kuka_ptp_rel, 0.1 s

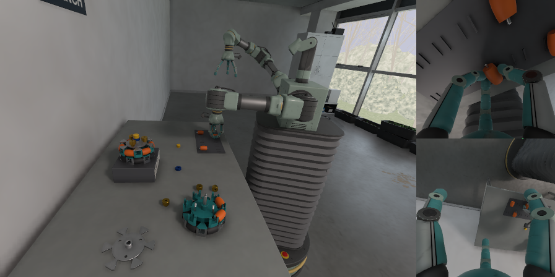R joints 139 51 -112 85 -118 142 67, 450 -372 365, 0 0 -100, 0 100 0, 142, tips 0 -82 147, 71 41 147, -71 41 147. L joints 92 12 -101 101 -119 94 -11, 442 -14 26, 0 0 -100, 31 -95 0, 16, tips 0 33 147, 5 -4 146, -7 -4 144. Torso joints 339. Base. Camera 286 1110 513, 16 -90 -41, -98 -20 7

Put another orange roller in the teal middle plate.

L: PTP_REL {A1 1.08, A2 0.34, A3 0.30, A4 0.86, A5 0.41, A6 0.68, A7 0.09}
L: GRIP(1.1)
